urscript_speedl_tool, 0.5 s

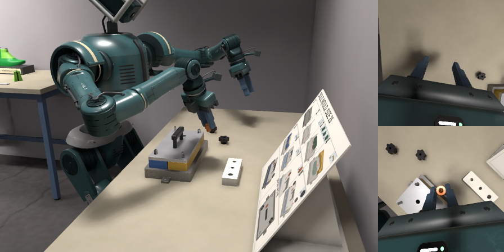R 58 357 1061, 31 91 27, 67 0 -75, 22. L 242 329 1387, 36 92 -16, -41 0 -91, 58. Base. Camera 484, -1 33 95, 100 2 0

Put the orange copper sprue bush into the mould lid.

speedl(in_tool([-0.050, -0.160, 0.019, 0.42, 0.01, -0.92]), a=5) # right
rq_move(255) # right
speedl(in_tool([0.000, 0.000, 0.000, 0.00, 0.00, 0.00]), a=5) # left
rq_move(120) # left
set_base([0.000, 0.000, 0.000])
